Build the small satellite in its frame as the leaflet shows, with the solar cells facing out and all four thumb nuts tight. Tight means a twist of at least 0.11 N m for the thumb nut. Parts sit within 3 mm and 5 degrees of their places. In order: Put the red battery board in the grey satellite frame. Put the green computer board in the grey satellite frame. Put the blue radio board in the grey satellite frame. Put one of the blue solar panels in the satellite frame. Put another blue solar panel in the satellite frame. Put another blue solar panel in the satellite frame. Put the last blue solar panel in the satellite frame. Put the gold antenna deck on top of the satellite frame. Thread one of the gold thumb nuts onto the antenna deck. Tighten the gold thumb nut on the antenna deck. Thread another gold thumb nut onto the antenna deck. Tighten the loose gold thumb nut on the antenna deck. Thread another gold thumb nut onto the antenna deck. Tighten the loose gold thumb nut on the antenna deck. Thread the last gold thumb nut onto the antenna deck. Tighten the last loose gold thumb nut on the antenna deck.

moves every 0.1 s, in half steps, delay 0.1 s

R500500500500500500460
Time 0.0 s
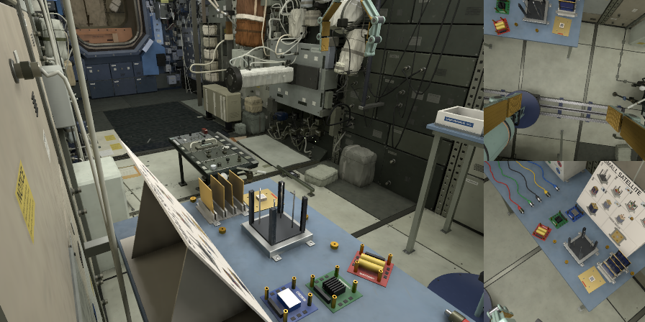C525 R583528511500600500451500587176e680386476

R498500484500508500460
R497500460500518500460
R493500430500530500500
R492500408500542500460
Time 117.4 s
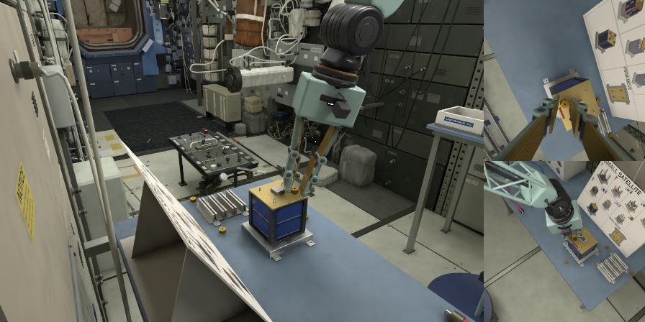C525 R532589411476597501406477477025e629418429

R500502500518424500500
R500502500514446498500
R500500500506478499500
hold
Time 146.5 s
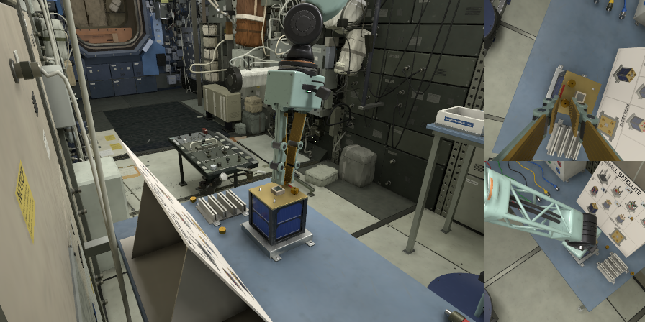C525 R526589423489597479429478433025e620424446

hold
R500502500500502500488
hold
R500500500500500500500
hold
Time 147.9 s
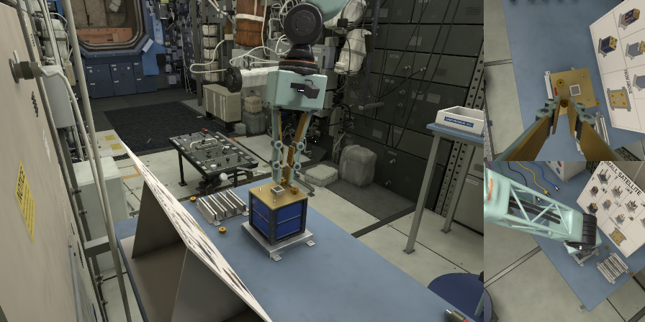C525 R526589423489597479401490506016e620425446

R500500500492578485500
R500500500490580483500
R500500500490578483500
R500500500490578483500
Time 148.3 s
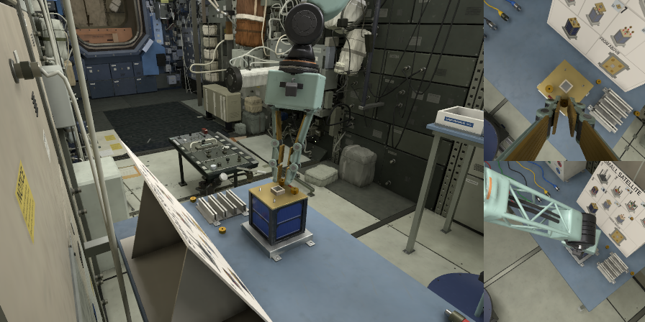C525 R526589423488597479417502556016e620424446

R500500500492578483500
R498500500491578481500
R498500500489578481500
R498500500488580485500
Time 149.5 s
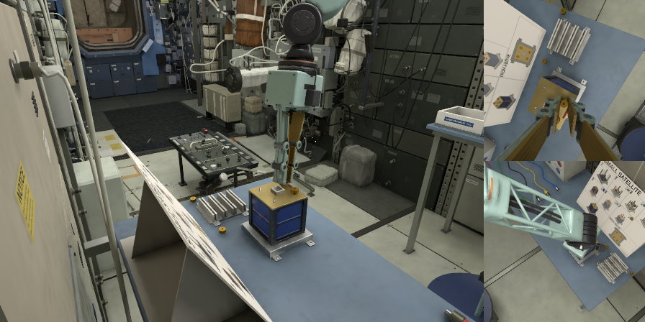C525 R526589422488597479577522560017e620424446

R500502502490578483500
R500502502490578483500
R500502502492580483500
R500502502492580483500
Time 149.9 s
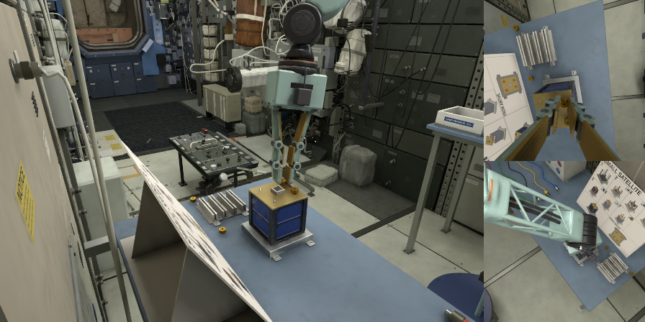C525 R526589422489597479599510496016e620425446

R500500502492578485500
R500500500490580483500
R500500500491580481500
R500502500492578483500
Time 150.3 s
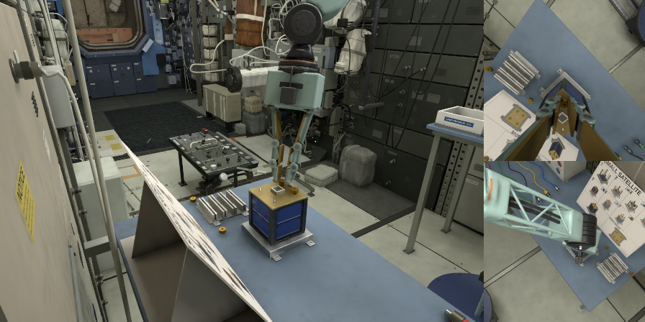C525 R526589423489597479584498446016e620425446

R500500500490578485500
R500500500490580485500
R498500502489580481500
R498500500491578481500
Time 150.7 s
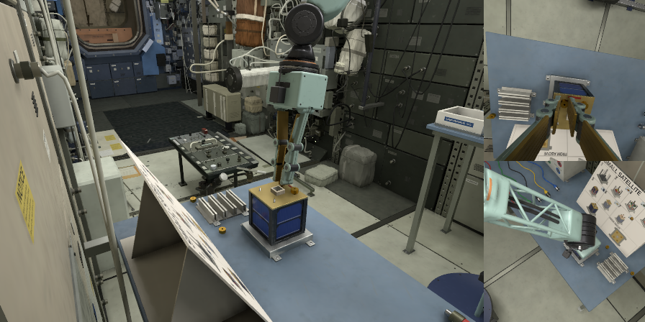C525 R526589422488597479537485408016e620425446

R498500500492566487500
R500500500496536497500
hold
R498500502500500498500
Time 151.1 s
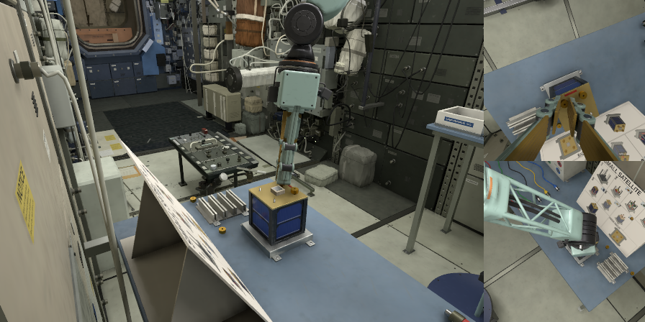C525 R526589422488597479499479402017e620424446

hold
hold
R500500502500500502510
R498500502500500500508
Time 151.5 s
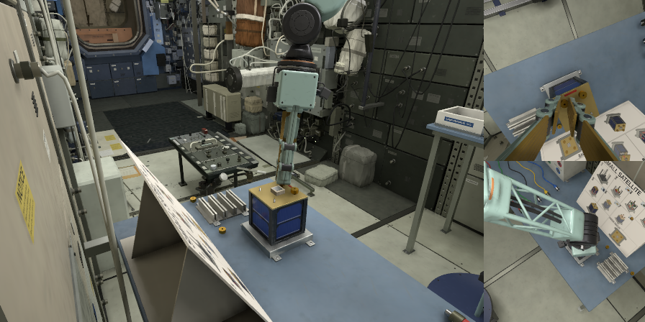C525 R526589422489597479499479402017e620424446

hold
hold
R502502498502488504500
R502500500505456509500
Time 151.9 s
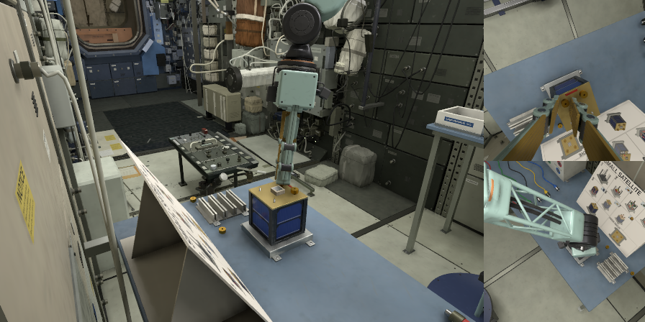C525 R526589423489597479502479402025e620425446

R500498500508430515500
R498498500508422517500
R500500498508422517500
R500500500510420517500
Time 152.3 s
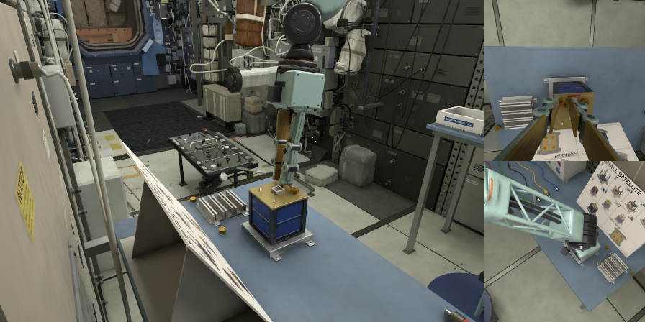C525 R525589423489597479556489418025e620424446

R500500500510420517500
R500500500508422517500
R500500500508422517500
R500500500508422517500
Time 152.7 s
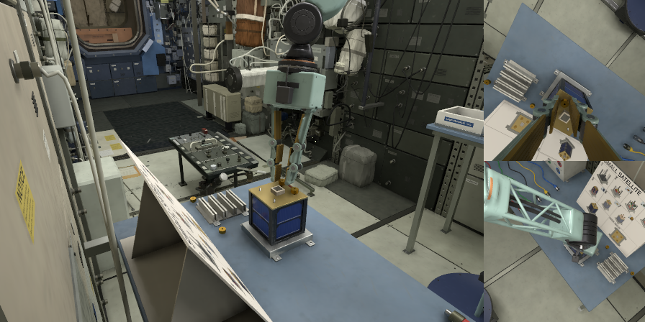C525 R525589423489597479591502458025e620424446

R502500500510422517500
R500502502510420517500
R500500500510420517500
R500500500508422515500
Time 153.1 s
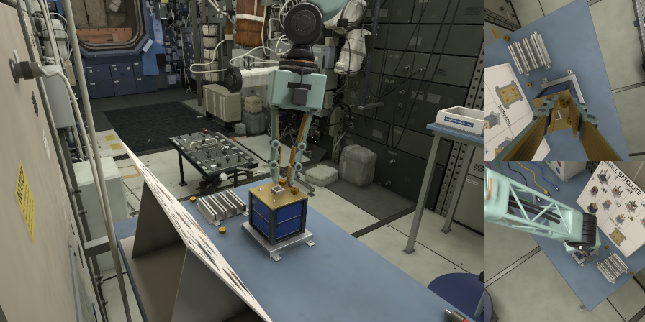C525 R525589423488597480595517526025e620424446

R502500500508422515500
R500500500508422517500
R500500500510422517500
R500500500510422517500
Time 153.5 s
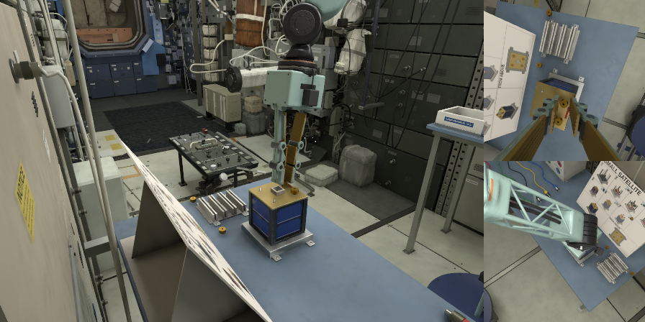C525 R526589423489597479567523571025e620424446

R500500500508422517500
R500500500508422517500
R500500500510422517500
R500500500510420517500
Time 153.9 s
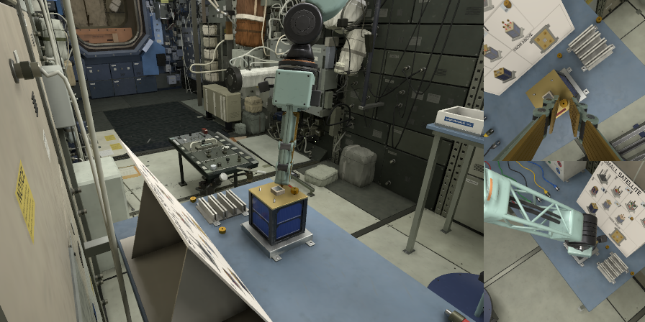C525 R526589423489597479504521598025e620424446

R500500500508420517500
R500500500508422517500
R500502500510422517500
R500500500510422517500
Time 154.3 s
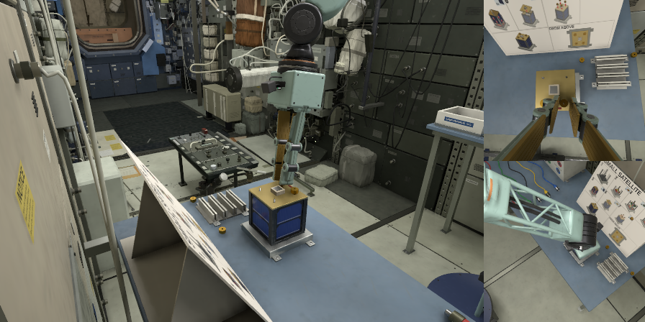C525 R526589423489597479445511583025e620424446

R500500500508422517500
R500500500508422517500
R500500500510422517500
R500500500510422517500
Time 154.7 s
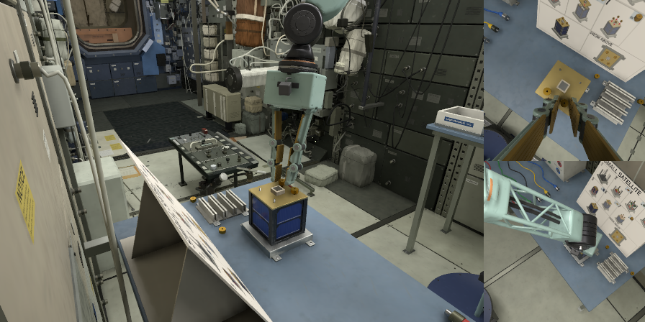C525 R526589423488597479410499544025e620424446

R500500500510420517500
R500500500508420517500
R500500500508422515500
R500500502510422517500
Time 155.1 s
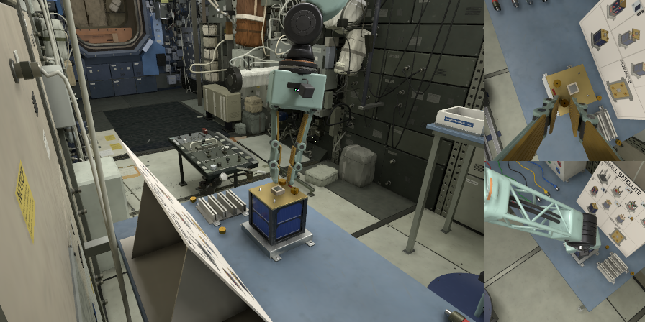C525 R526589423489597479404484476025e620424446

R500500500510422517500
R500500498508430515500
R500502500503458510500
R500502500
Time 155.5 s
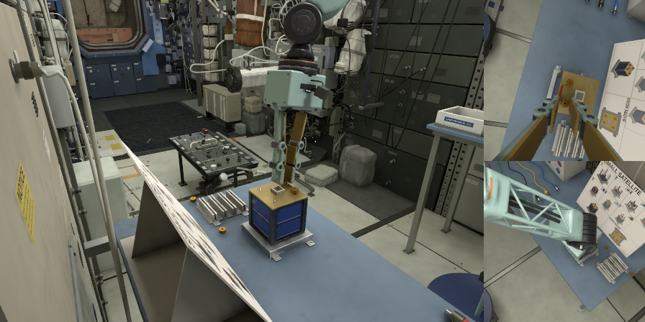C525 R526589423489597479429477434025e620424446

R500500500500500500500
R500500500500502498488
hold
R500500500500500500500
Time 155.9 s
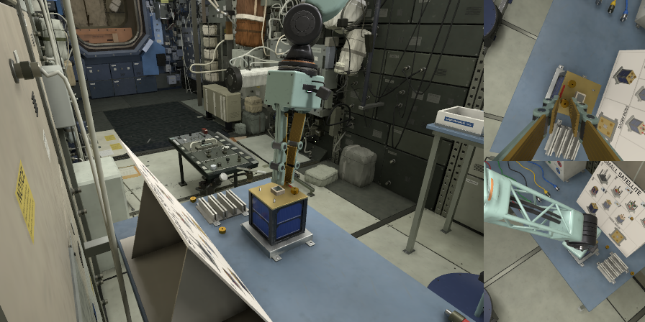C525 R526589423489597479429478434025e620425447

hold
hold
hold
R500500500500508498500
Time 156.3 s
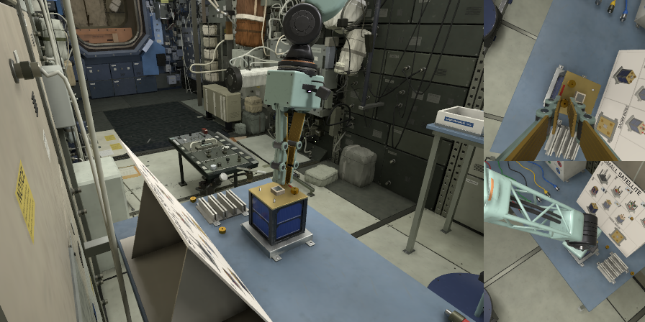C525 R525589422489597479429477434017e620425446

R500500502497536492500
R500500500492566487500
R500500500490578483500
R500500500490578483500
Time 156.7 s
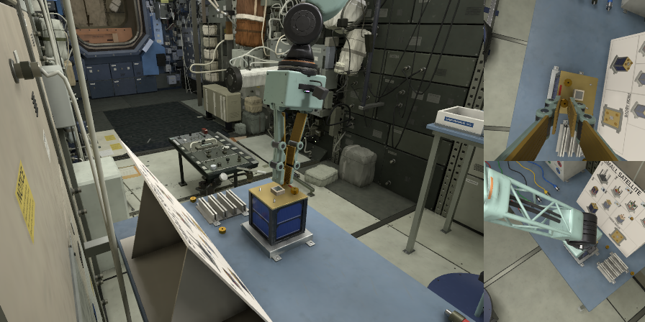C525 R526589422488597479406482470017e620424446

R500500500492578483500
R500500500492580483500
R500502500490580483500
R500502500490578483500
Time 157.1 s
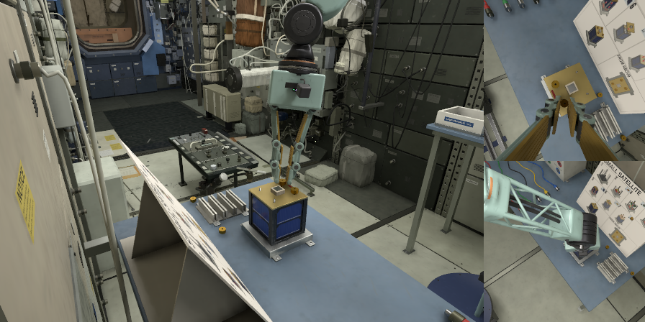C525 R526589422489597479405495530016e620424446

R500500500490578483500
R500500500492578483500
R500500500492578483500
R500500500490580483500
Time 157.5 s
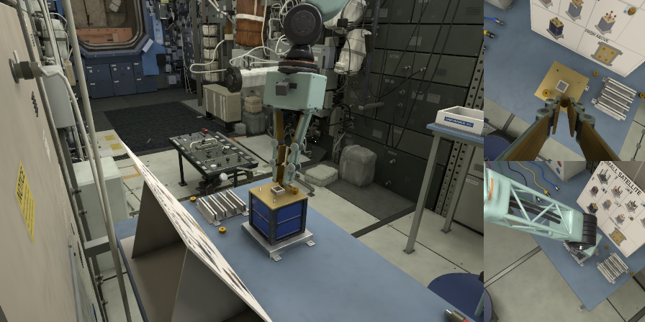C525 R526589422488597480433507574016e620424446

R500500500490580483500
R500500502490578483500
R498500502490578483500
R498500502490578483500
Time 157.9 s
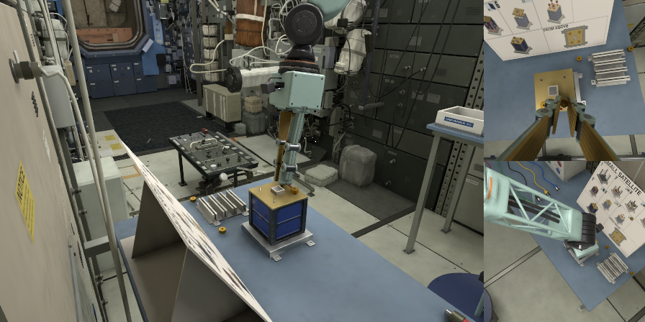C525 R526589422489597480496520598017e620424446

R500500500490580483500
R500500502490580483500
R500500502490578483500
R498500502492578483500
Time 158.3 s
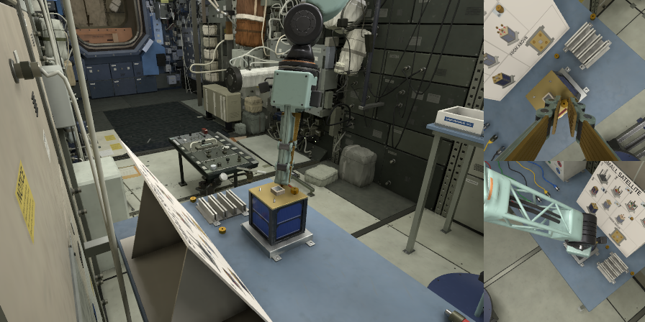C525 R526589422488597479555524580017e620424446

R500500502492578483500
R500500502492580483500
R500502502490580483500
R500502502490578483500
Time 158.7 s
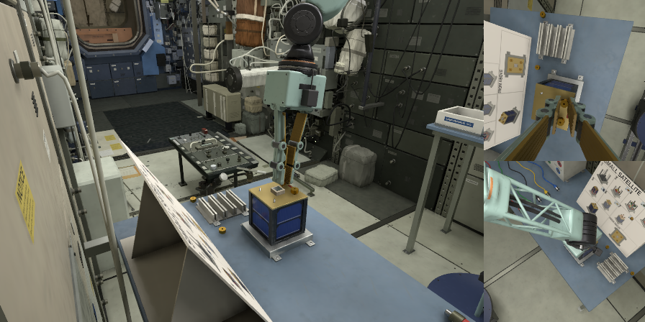C525 R526589422489597479590519539017e620425446

R500502502492578483500
R500502502492578483500
R500502502492578483500
R500500500492578485500
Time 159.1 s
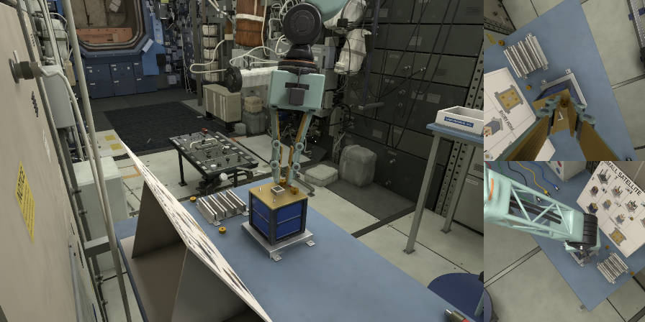C525 R526589422489597479598507480016e620425446

R500500500492580483500
R500500500492580483500
R500500500490580483500
R500500500490578483500
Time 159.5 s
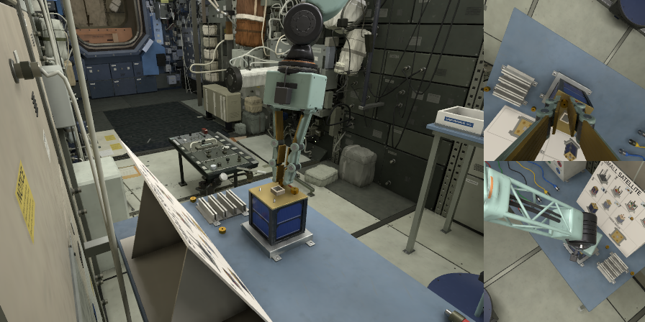C525 R526589422489597480568493427016e620424446

R498500502490578483500
R498500502490578483500
R498500500490576485500
R498500500495550491500
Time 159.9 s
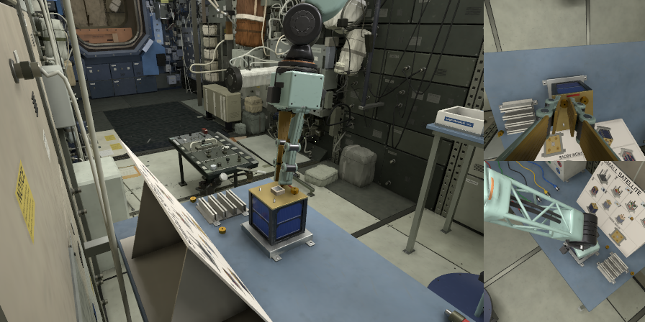C525 R526589422489597479514480403017e620425446

hold
R498500502500502500500
hold
R498500502500498500510
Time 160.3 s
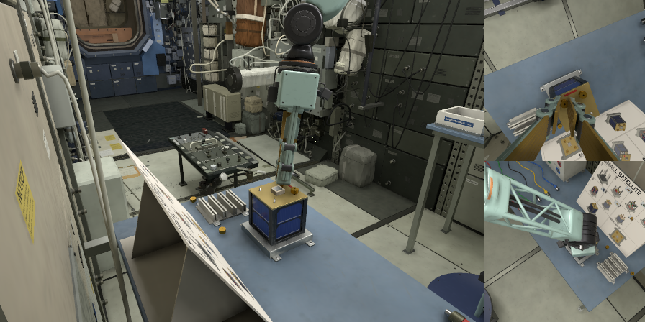C525 R526589422489597479498479402017e620425446

R500500502500498502508
hold
R500500500
R500500498500496500500
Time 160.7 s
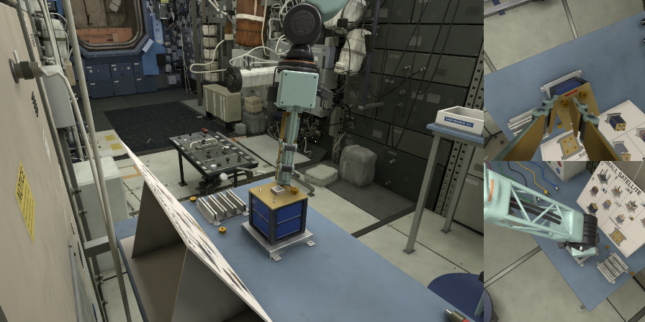C525 R526589423489597479499479402025e620424447

R500500500505470505500
R500500500508438513500
R500500500508424517500
R500500500508420517500
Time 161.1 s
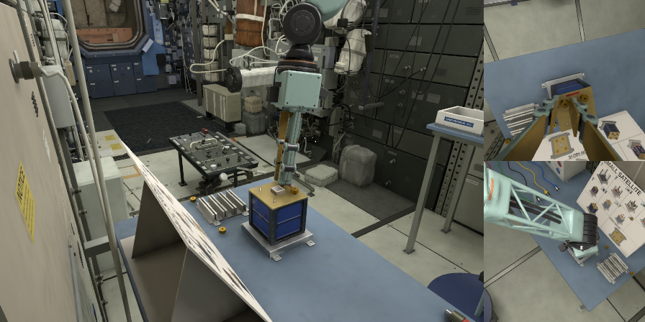C525 R526589423489597479530483406025e620425446

R500498500508420517500
R500500500510422517500
R500500500510422517500
R500500500508420517500
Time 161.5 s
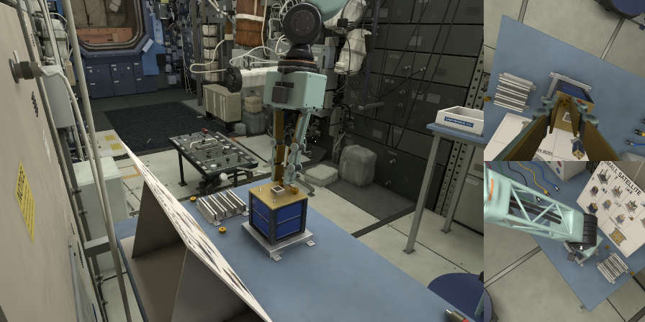C525 R526589423489597480584498446025e620424446

R500500500508422517500
R500500500508422517500
R500500500510422517500
R500500502510422517500
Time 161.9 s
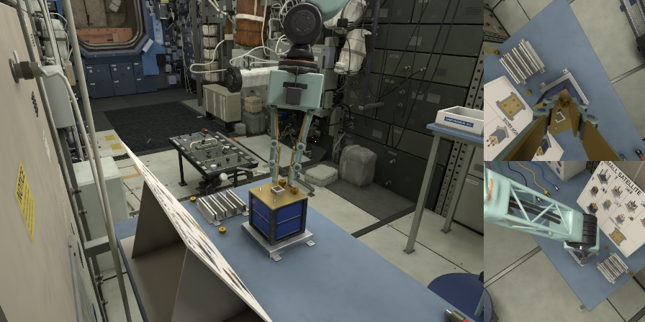C525 R526589423489597479599511497025e620424446

R500500500508422517500
R500500500508422517500
R500500500510420517500
R500500500510420517500
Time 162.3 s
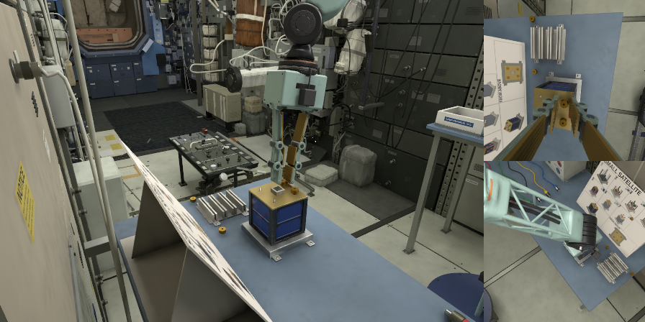C525 R526589423488597479576522561025e620424446

R500500500510422515500
R500500500508422515500
R500500498508422517500
R500500500508422517500
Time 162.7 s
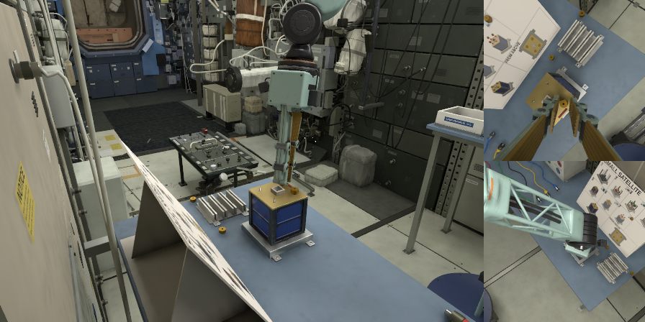C525 R526589423489597479525523594025e620424446

R500500500510422517500
R500500500510420517500
R500500500508420517500
R500500500508422517500
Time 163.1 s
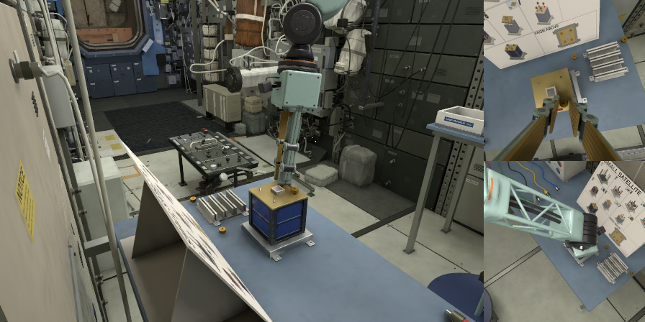C525 R526589422489597479471517594025e620424446

R500500500508422517500
R500500500510422517500
R500502502510422517500
R500500500508422517500
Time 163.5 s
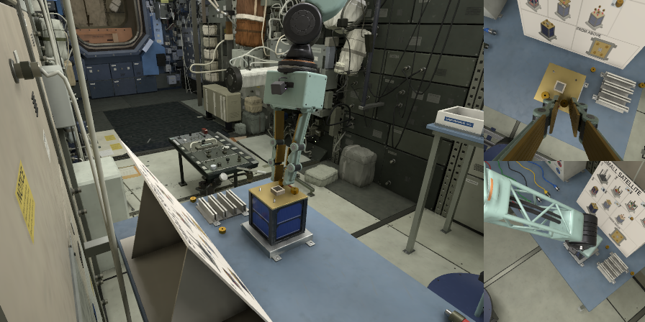C525 R526589423489597479421504561025e620424446

R500500500508422517500
R500500500510422517500
R500500500510420517500
R500500500508420517500
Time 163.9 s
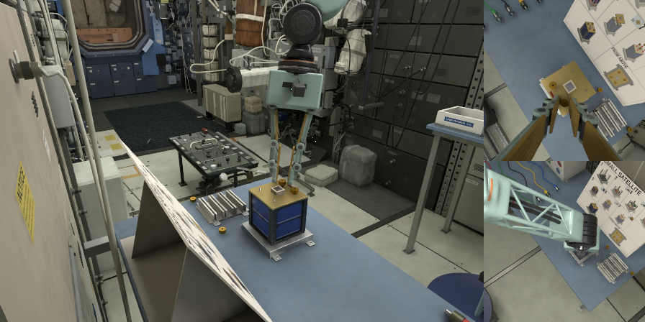C525 R526589423489597480401490505025e620424446

R500500500508422517500
R500502500508422517500
R500502498510422517500
R500500500507446511500
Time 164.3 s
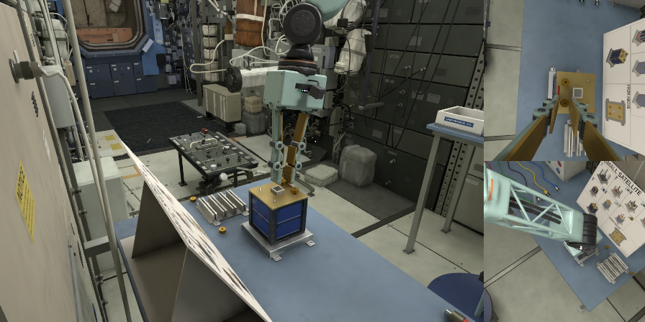C525 R525589423489597479422478441025e620425446

R500500500502478504500
hold
R500500500500502500488
hold
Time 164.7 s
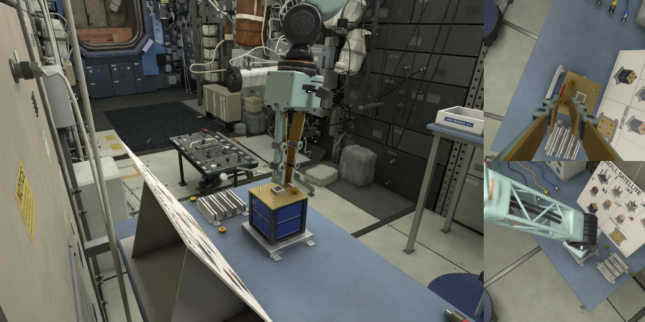C525 R525589423489597479429478433025e620425446

hold
R500502500500500500500
hold
R500502500497524494500
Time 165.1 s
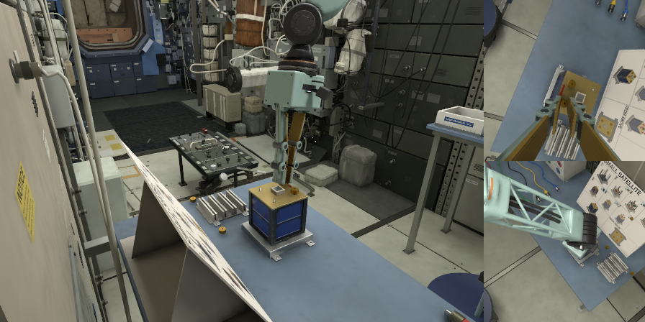C525 R525589422489597479429478433017e620425446

R500502500493556489500
R500502500492572485500
R500502500492576483500
R500502500492578483500
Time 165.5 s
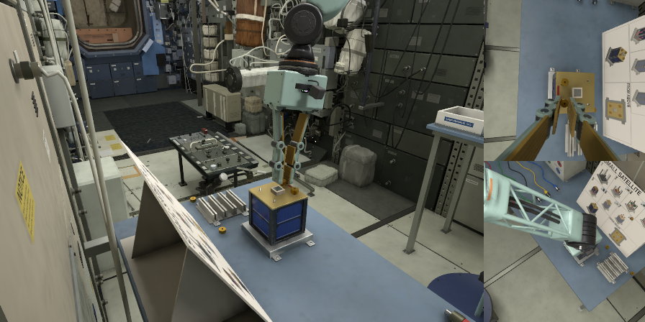C525 R525589422489597480402486484016e620425446

R500502500490578483500
R500500500490578485500
R500500500492576483500
R500500500492576483500
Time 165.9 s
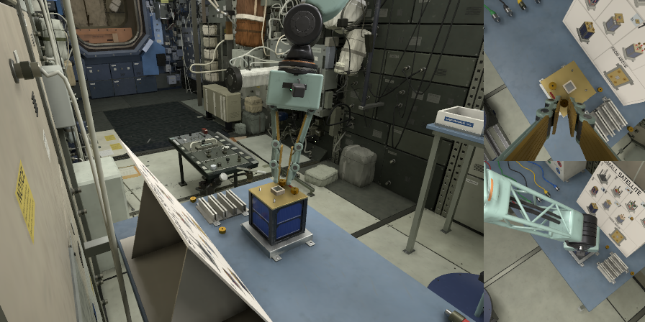C525 R526589423489597480407496536016e620424446

R500500500490576483500
R500500500490576485500
R500500500490578483500
R498500500492576483500
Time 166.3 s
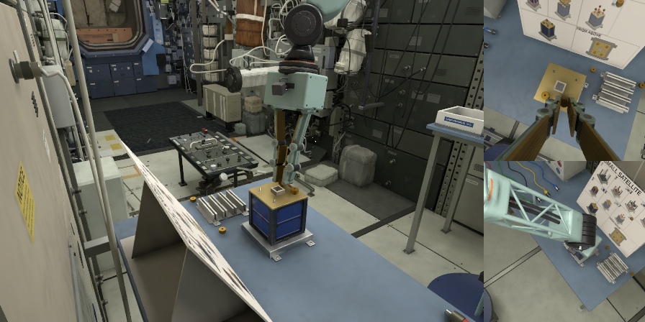C525 R526589422489597480449512585016e620424446

R498500500490576483500
R500500500490578485500
R498500502490578485500
R498500502490576483500
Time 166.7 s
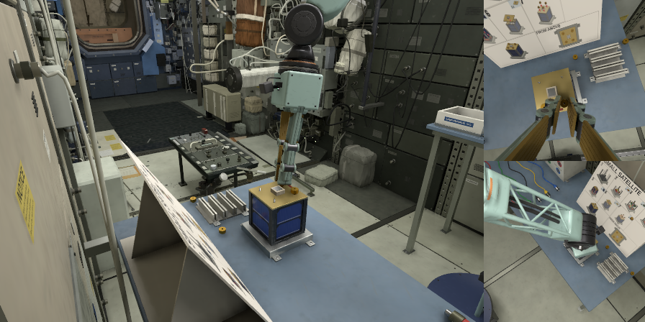C525 R526589422488597479500521598017e620424446

R498500502491576481500
R500500500492576483500
R500500500492578485500
R500500502490578485500
